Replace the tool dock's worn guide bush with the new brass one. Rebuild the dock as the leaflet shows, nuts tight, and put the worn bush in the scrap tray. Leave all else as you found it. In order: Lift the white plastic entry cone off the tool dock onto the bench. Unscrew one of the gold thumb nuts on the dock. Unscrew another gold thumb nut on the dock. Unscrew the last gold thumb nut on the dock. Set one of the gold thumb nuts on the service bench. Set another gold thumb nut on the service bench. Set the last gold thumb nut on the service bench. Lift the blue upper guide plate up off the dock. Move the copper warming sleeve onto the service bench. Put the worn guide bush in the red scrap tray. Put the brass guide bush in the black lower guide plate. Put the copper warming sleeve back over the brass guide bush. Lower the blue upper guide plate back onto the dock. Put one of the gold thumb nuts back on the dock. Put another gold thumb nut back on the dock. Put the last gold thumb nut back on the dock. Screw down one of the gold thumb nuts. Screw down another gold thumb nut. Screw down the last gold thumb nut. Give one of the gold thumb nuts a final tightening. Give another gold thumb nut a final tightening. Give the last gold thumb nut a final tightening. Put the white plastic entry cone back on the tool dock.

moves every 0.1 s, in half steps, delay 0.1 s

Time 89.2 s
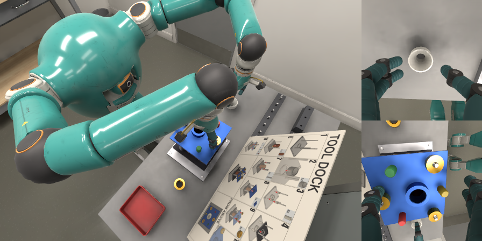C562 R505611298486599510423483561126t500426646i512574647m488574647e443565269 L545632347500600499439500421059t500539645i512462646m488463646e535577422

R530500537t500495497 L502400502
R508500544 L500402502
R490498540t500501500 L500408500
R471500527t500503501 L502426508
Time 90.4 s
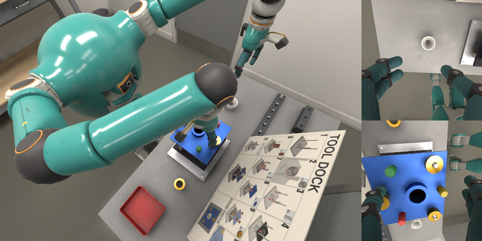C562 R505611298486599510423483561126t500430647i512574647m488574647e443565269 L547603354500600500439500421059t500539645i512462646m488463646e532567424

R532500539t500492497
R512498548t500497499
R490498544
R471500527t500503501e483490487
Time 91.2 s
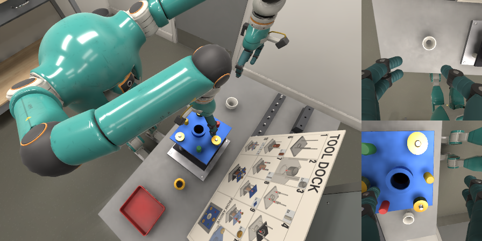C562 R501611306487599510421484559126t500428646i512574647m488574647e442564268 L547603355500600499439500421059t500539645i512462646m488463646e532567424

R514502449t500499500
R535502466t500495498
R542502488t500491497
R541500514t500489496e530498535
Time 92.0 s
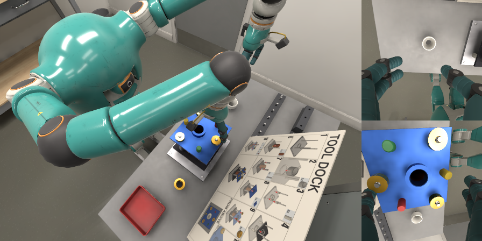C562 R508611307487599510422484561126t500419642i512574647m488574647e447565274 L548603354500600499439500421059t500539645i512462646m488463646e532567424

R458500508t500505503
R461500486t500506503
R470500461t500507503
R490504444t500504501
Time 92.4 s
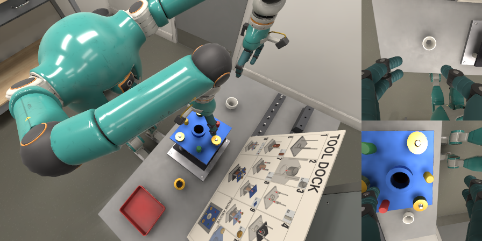C562 R501610306487599509421484559126t500427647i512574647m488574647e442564268 L547603355500600499439500421059t500539645i512462646m488463646e532567424

R514504447t500499500 L500500498
R535502466t500495498
R544502490t500491497
R541500516t500491496e530496537
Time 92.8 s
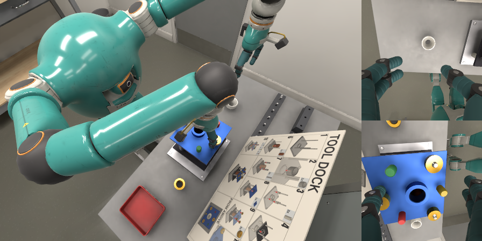C562 R505611298486599510423483561126t500429647i512574647m488574647e444566269 L547603354500600500439500421059t500539645i512462646m488463646e532567424

R532500539t500493497
R510498546
R494500542
R491500522t500503502
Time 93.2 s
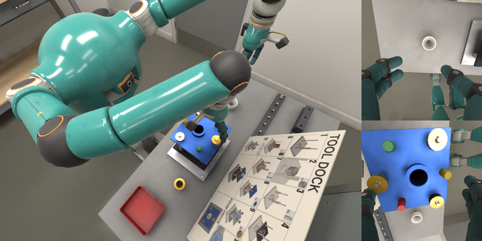C562 R509611306487599510422484561126t500419643i512574647m488574647e447565274 L547603355500600499439500421059t500539645i512462646m488463646e532567424

Rt500505503
R500500500t500504502
Rt500504502
R496500500t500504501
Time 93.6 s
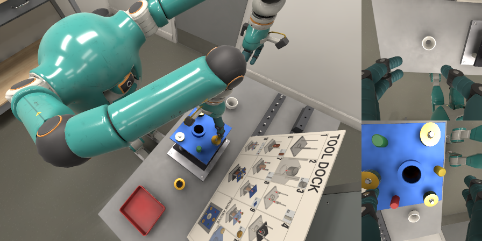C562 R508611307487599510422484560126t500424645i512574647m488574647e447565274 L547603354500600499439500421059t500539645i512462646m488463646e532567424

R478500503
R462500502
R461500486
R472500465e469496469
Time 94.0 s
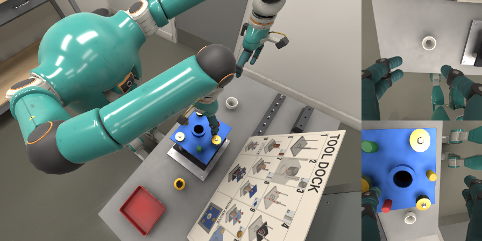C562 R502611307487599510421484560126t500427646i512574647m488574647e443565269 L547603355500600499439500421059t500539645i512462646m488463646e532567424

R494500454
R516500455t500497499
R533502469
R542502490t500490497
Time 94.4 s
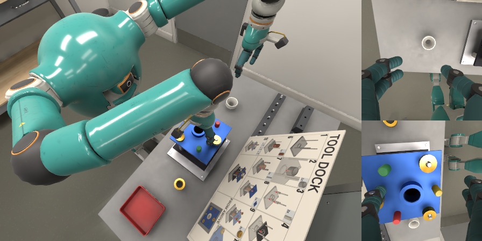C562 R503611298486599510423483561125t500432648i512574647m488574647e442565268 L547603354500600499439500421059t500539645i512462646m488463646e531567424

R541500516t500490496
R532500539t500493497
R510498546
R490498542e500492506
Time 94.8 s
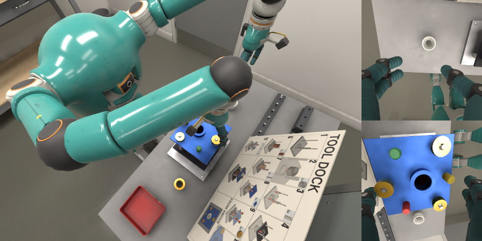C562 R509611304486599510422483561126t500419643i512574647m488574647e447566274 L548603355500600499439500421059t500539645i512462646m488463646e532567424

R471500529t500503502e483490487
R458500510t500505502e473488473
R459500486t500507503
R468500461t500508503
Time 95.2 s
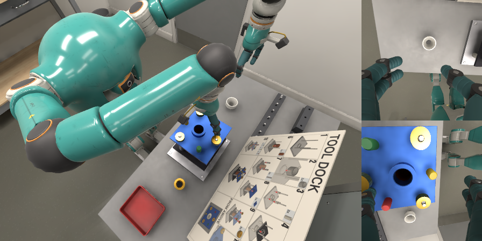C562 R503610309487599510420484558126t500423644i512574647m488574647e443564270 L548603355500600499439499421059t500539645i512462646m488463646e532567424

R490504444t500504502
R514502451
R533502471
R542500492t500496499
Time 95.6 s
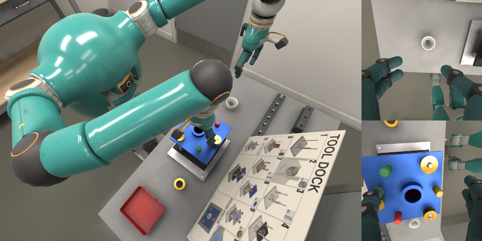C562 R503610298486599510422483561126t500428647i512574647m488574647e442565268 L547603354500600500439500421059t500539645i512462646m488463646e532567424

R539500516t500496499
R530500535t500498499
R524496535
R519492525t500503500
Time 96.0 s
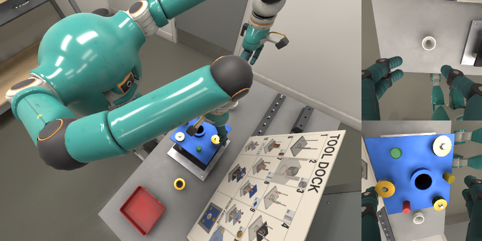C562 R510610303486599510422483561126t500423645i512574647m488574647e448566275 L547603354500600500439500421059t500539645i512462646m488463646e532567424

R511480512e509486522
R502468504t500501500e503480516
R496468510e496482510
R491478520
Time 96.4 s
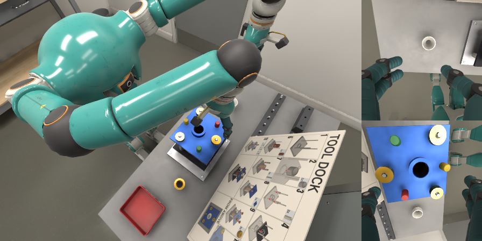C562 R512604306487599510422484561126t500425645i512574647m488574647e449563279 L547603354500600500439500421059t500539645i512462646m488463646e532567424

R482488543
R471496565
R464500586e494486504
R460500594e496484510
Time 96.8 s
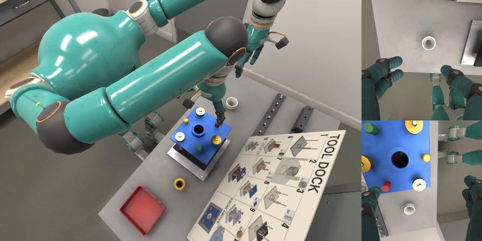C562 R506603319487599510422484561126t500425645i512574647m488574647e448560280 L547603354500600500439500421059t500539645i512462646m488463646e532567424

R465502582e503488514
R475504559e505494512
R485516535e504504504
R493530516e504512496
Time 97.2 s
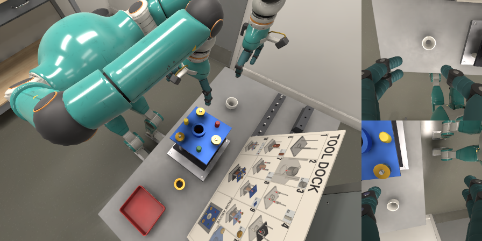C562 R500605333487599509422484561126t500425645i512574647m488574647e449559282 L547603354500600500439500421059t500539645i512462646m488463646e532567424

R498536506e502514492
R500532500
R500520498
hold
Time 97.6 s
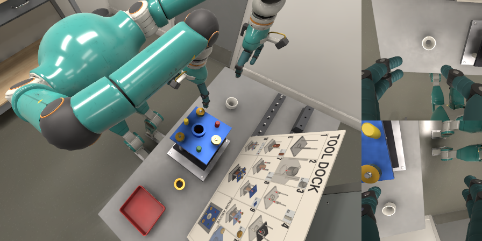C562 R499611333487599510422484560126t500425645i512574647m488574647e450561280 L547603354500600499439500421059t500539645i512462646m488463646e532567424

hold
hold
R494502494 Lt500492500i500508500m500508500
R486502491 Lt500497500i500502500m500502500
R472502495 Lt500488498i500509499m500509499
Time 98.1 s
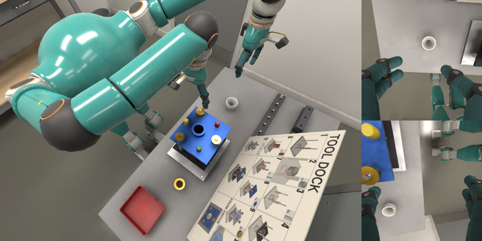C562 R498612333487599510422483560126t500425645i512574647m488574647e449562279 L547603354500600499439500421053t500536645i512465647m488465647e532567424

R460500500 Lt500495500i500505500m500505500
R459500484 Lt500496500
R470500465 Lt500497501i500504501m500504501
R494500452t500498500e479498475 Lt500494499i500505499m500505499
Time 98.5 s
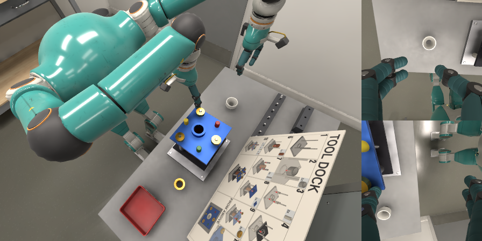C562 R491612331487599510421484560126t500428646i512574647m488574647e444562273 L547603355500600499439500421042t500530645i512471646m488471646e532567424

R516500453t500496499 Lt500483495i500513497m500513497
R533500469t500492498 Lt500496499i500504499m500504499
R544500488500500500500t500489496 Lt500504502i500498501m500498501
R543500514t500490496 Lt500509503
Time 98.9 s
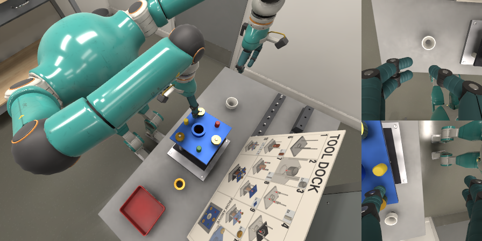C562 R494611323486599510423483561126t500429648i512574647m488574647e444562272 L547603354500600500439500421023t500519643i512479645m488479645e532567424

R530500537t500494497
R508500544
R488500541t500501500e507492516
R471500527t500504501e492488498
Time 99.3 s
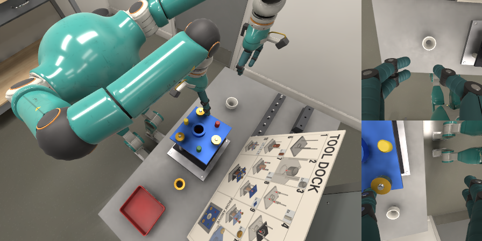C562 R498611330487599510422483560126t500418643i512574647m488574647e448562278 L547603355500600499439500421035t500527645i512474647m488474646e532567424

R458498510t500506503e481488483
R459498486t500508503
R468500463t500507503
R490502446t500503501
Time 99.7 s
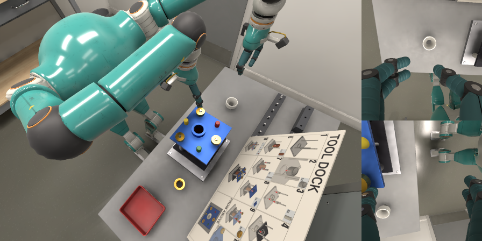C562 R491611332487599510420484558126t500427646i512574647m488574647e444561273 L548603355500600499439499421035t500527645i512474647m488474646e532567424

R514500449
R535500466t500495498
R544500488t500491497
R541500514t500489496e523496531
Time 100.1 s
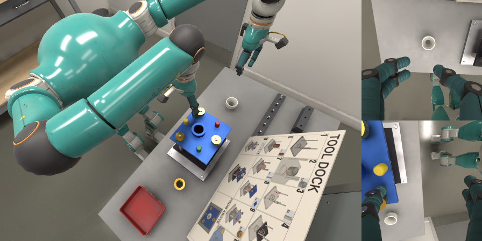C562 R494611323486598510422483561124t500433648i512574647m488574647e444563272 L547603354500600500439500421035t500527645i512474647m488474646e532567424

R532500539t500491497
R510500548t500497499
R490500542t500501501
R469498527t500503501
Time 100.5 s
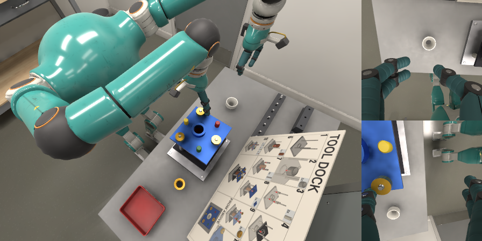C562 R499611330486599510422483560126t500419643i512574647m488574647e448562278 L548603355500600499439500421035t500527645i512474647m488474646e532567424

R458498510t500505502
R459500486t500507503
R468500461
R492502446t500503501e477500471
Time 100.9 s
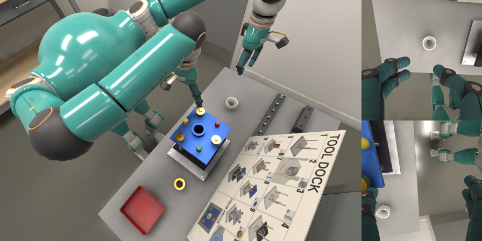C562 R491611332487599510420484558126t500426646i512574647m488574647e444562273 L548603355500600499439499421035t500527645i512474647m488474646e532567424

R516500451e487498487
R535500468t500495498
R544502488t500491497
R543502512t500489496
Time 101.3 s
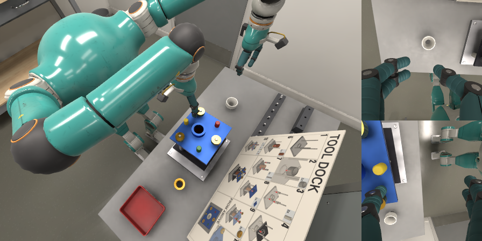C562 R493611323486598510423483561123t500434649i512574647m488574647e444562272 L547603354500600500439500421035t500527645i512474647m488474646e531567424

R536500537t500489496
R514500547t500496498
R490500544
R469498527t500502501
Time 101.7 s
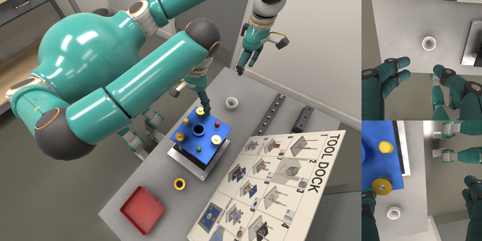C562 R499611330486599510422483560126t500419643i512574647m488574647e448562278 L548603355500600499439500421035t500527645i512474647m488474646e532567424

R458498510t500505502e481488483
R461500486t500506503
R468500461t500507503
R490502444
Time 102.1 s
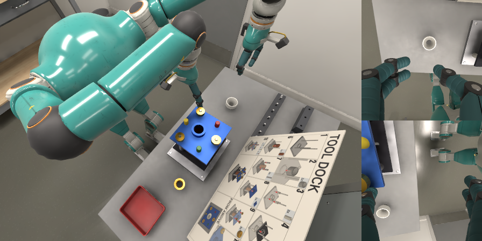C562 R491611332487599510420484558126t500426646i512574647m488574647e444561273 L548603355500600499439499421035t500527645i512474647m488474646e532567424

R516502449
R535502466t500495498
R546502488t500491497
R543502512t500489496e523500529
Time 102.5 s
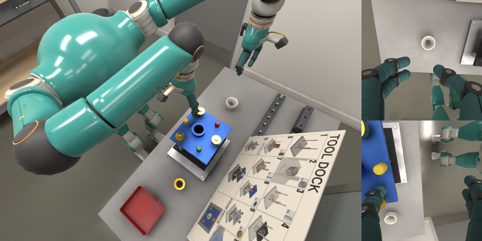C562 R493611323486599510422483561123t500433648i512574647m488574647e444563272 L547603354500600500439500421035t500527645i512474647m488474646e532567424

R536502537t500490496e528498537
R512500548t500496498e519496529
R492498544t500501500e509494518
R489498522t500502501
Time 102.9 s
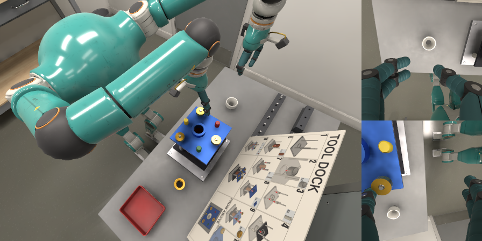C562 R499611330486599510422483560126t500419643i512574647m488574647e448562278 L548603355500600499439500421035t500527645i512474647m488474646e532567424

R496500506t500504502
Rt500504502
Rt500504503
R496500500t500504502
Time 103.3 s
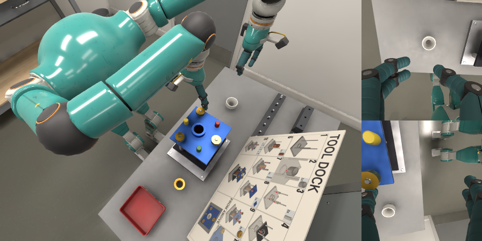C562 R498611332487599510422483560126t500422644i512574647m488574647e448562279 L547603354500600499439500421035t500527645i512474647m488474646e532567424

R480500501t500504502
R464502502
R461500486t500504501
R470500465
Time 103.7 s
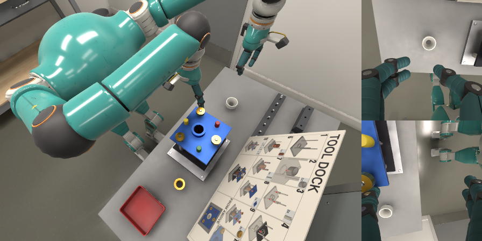C562 R493611333487599510421483559126t500426646i512574647m488574647e446561275 L548603355500600499439500421035t500527645i512474647m488474646e532567424

R492500452e477498473
R514500455t500497499
R533500471t500494498
R544500488t500490497
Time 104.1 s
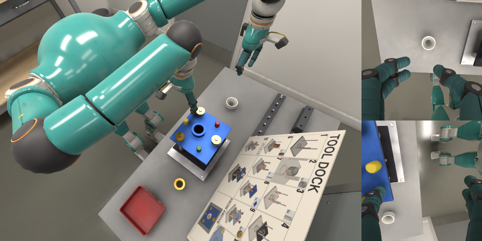C562 R492611324486598510422483560123t500433648i512574647m488574647e443562271 L547603354500600499439500421035t500527645i512474647m488474646e531567424

R543500514t500489496
R534500539t500490496
R510500548
R488500545
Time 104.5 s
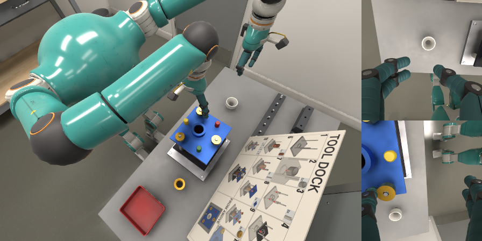C562 R499611328486599510422483561126t500420644i512574647m488574647e448563277 L548603354500600500439500421035t500527645i512474647m488474646e532567424

R469500527t500503501e492490496
R458500510t500506502e479484483
R459498486t500507503e475492471
R468500463t500507503e472500465
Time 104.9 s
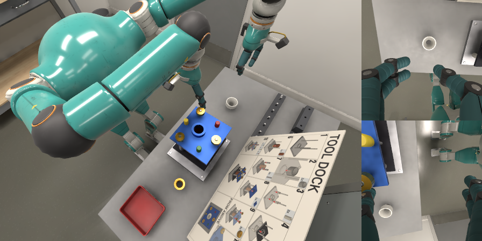C562 R493610334487599510420484558126t500421643i512574647m488574647e446560275 L548603355500600499439499421035t500527645i512474647m488474646e532567424

R492502446
R516500449
R535500466
R542502490t500492498
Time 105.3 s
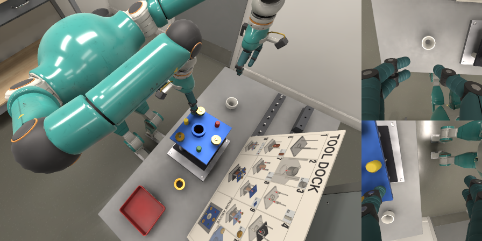C562 R492610324486599510422483560126t500431648i512574647m488574647e443562271 L547603354500600499439500421035t500527645i512474647m488474646e532567424

R539500516t500493498
R528500537t500497499
R508500544
R488500541e505488516
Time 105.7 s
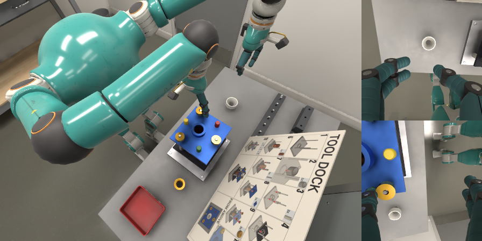C562 R499610328486599510422483560126t500421644i512574647m488574647e448563277 L548603354500600500439500421035t500527645i512474647m488474646e532567424

R471500527t500504501
R458498512
R462496502t500504501
R474492497
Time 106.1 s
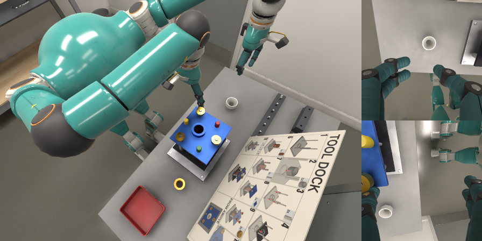C562 R492610333487599510421484560126t500425645i512574647m488574647e446560276 L547603355500600499439500421035t500527645i512474647m488474646e532567424

R486482499
R494470498t500499500
R498470494
R495476486
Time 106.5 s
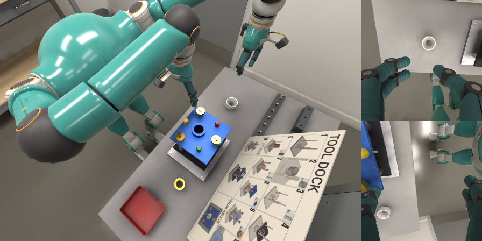C562 R490605332487599510422483560126t500425645i512574647m488574647e444558275 L547603354500600499439500421035t500527645i512474647m488474646e532567424

R491486470
R484496455e471496469
R477500435e460498458
R473500423
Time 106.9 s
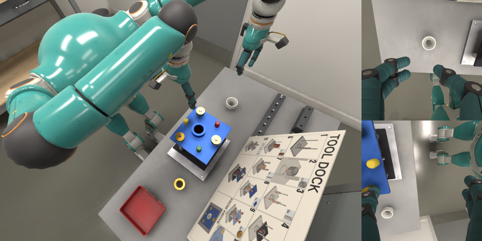C562 R487603325487599510422483560126t500425645i512574647m488574647e438558269 L547603354500600499439500421035t500527645i512474647m488474646e532567424

R477504435
R486510459
R493518480
R498528490
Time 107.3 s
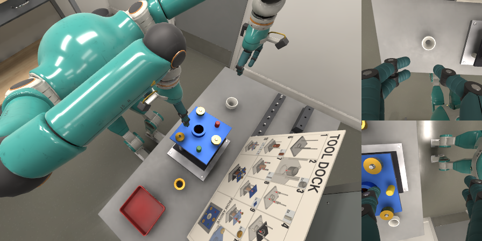C562 R483604312487599511422483560126t500425645i512574647m488574647e432561261 L547603354500600499439500421035t500527645i512474647m488474646e532567424

R500532496
R500530500
R500518500
R500506500
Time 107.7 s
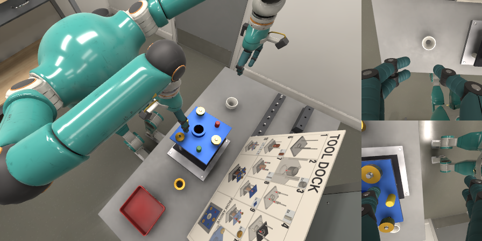C562 R482611312486599510422483560126t500425645i512574647m488574647e432564260 L547603354500600499439500421035t500527645i512474647m488474646e532567424

hold
hold
R496502496e490492496
R488504493e484494491
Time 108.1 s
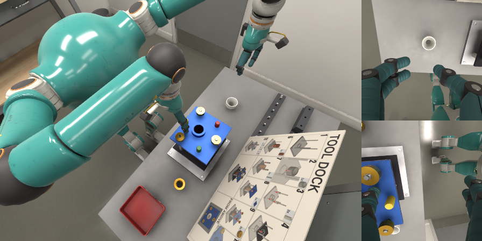C562 R482611311486599510422483560126t500425645i512574647m488574647e432563260 L547603354500600499439500421035t500527645i512474647m488474646e532567424

R472502497
R460500500
R461500484
R470500465
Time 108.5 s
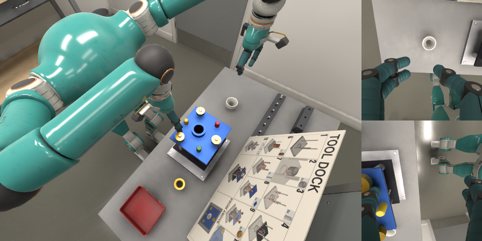C562 R475611311487599510421483559126t500427646i512574647m488574647e427563256 L548603355500600499439500421035t500527645i512474647m488474646e532567424

R492502452
R516500453
R535500468t500493498
R544500490t500490496e521498513
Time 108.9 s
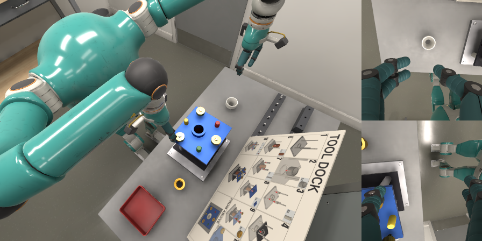C562 R476611302486598510422482561125t500431648i512574647m488574647e424565254 L547603354500600500439500421035t500527645i512474647m488474646e531567424

R541500516t500489496
R532498537
R510498544t500498499
R488500541t500502501
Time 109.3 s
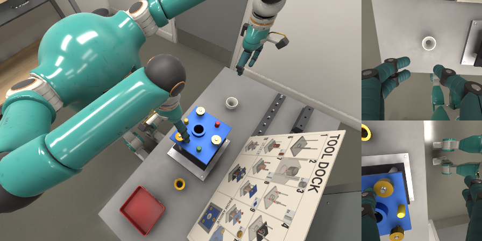C562 R482611308486599510422483560126t500419643i512574647m488574647e430564258 L548603355500600499439500421035t500527645i512474647m488474646e532567424

R469500527t500504502
R460500512t500506503
R459500486t500508503e467494481
R468500463t500508503
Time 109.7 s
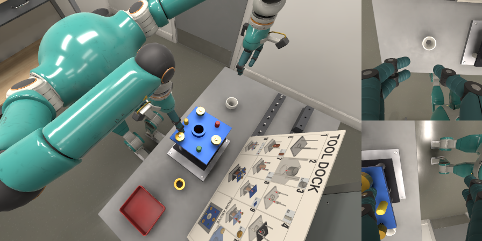C562 R476611312487599510420483558126t500424645i512574647m488574647e427563257 L548603355500600499439499421035t500527645i512474647m488474646e532567424

R488504446t500505501
R514502449t500499500
R533500469t500496499
R542500490t500492497
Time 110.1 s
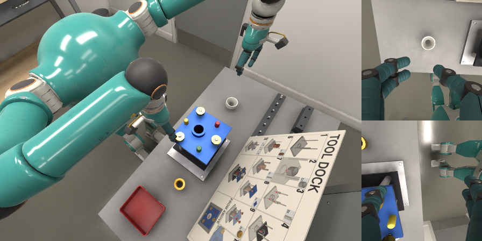C562 R476611302486598510422482560123t500434649i512574647m488574647e424564254 L547603354500600500439500421035t500527645i512474647m488474646e531567424

R543500514t500489496
R538500538t500489496
R514498549t500496498e521490519
R490498544
